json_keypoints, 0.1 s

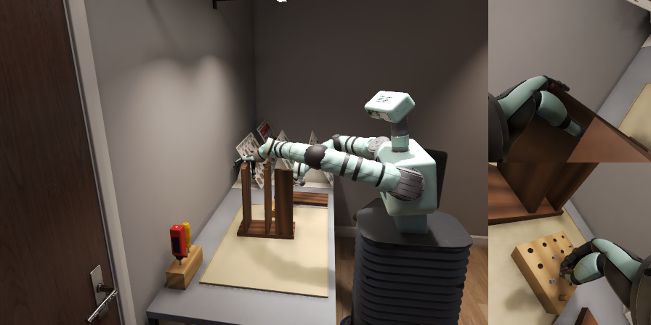R 540 -243 57, 0 0 -100, 97 25 0, 1, tips 13 33 104, 20 47 105, 5 47 105. L 693 -78 274, 29 -9 -95, -90 31 -30, 81, tips 13 10 103, 18 -89 104, 4 -90 105. Base. Camera 357 1437 821, 21 -93 -31, -98 -21 -4
{"right": {"points": [540.1, -243.2, 177.2, 530.0, -246.1, 57.2, 550.6, -240.7, 57.2], "thumb": [13.0, 33.0, 103.6], "index": [19.8, 46.7, 105.0], "middle": [4.9, 47.0, 104.6]}, "left": {"points": [659.1, -67.7, 388.8, 647.9, -63.1, 259.3, 738.8, -93.8, 289.4], "thumb": [12.6, 10.5, 103.2], "index": [17.5, -89.1, 104.1], "middle": [3.6, -89.5, 105.3]}, "base": [0.0, 0.0, 0.000]}

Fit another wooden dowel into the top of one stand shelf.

{"right": {"points": [542.4, -243.8, 175.7, 532.5, -246.5, 55.7, 552.2, -241.3, 55.7], "thumb": [13.5, 36.2, 102.7], "index": [19.9, 45.0, 104.1], "middle": [4.9, 45.2, 103.7]}, "left": {"points": [661.5, -69.1, 370.7, 651.7, -65.0, 241.1, 742.2, -95.3, 272.1], "thumb": [12.6, 9.7, 103.5], "index": [17.4, -89.4, 104.7], "middle": [3.6, -89.7, 105.3]}, "base": [0.0, 0.1, 0.000]}
